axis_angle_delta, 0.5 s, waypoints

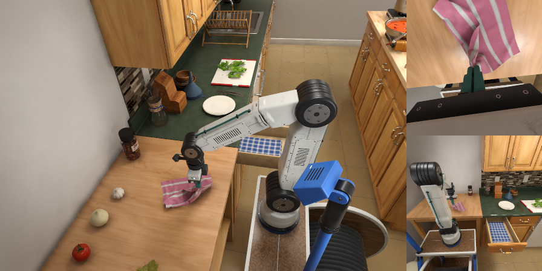R 575 6 1028, 0 0 -100, 9 -100 0, 2. Camera 305 666 1924, 24 -71 -66, -96 -26 -8

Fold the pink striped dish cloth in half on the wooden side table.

position: -0.4 4.2 -1.7; rotation: -0.01 0.00 1.00 19.9; gripper: 0.0
